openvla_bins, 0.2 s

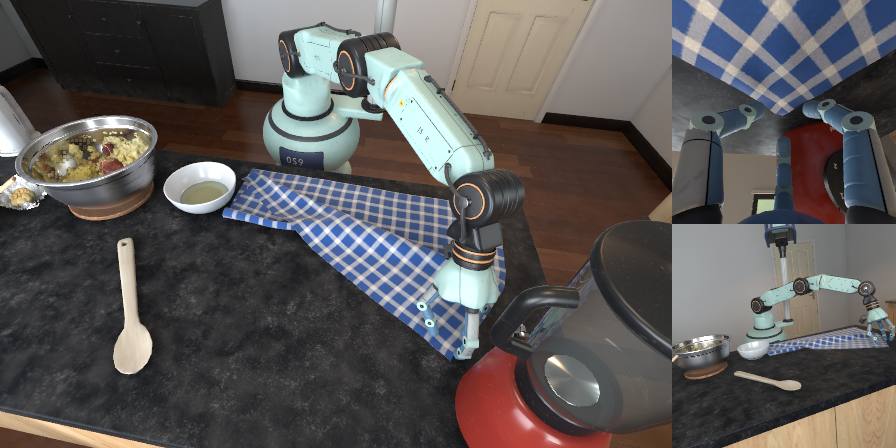R 200 191 568, -3 91 42, 86 24 -45, 48, tips 0 -32 147, 28 16 147, -28 16 146. Camera 570, 3 -69 -72

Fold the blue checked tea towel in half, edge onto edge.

127 133 133 126 139 138 86 128 128 128 128 128 128 128 128 128
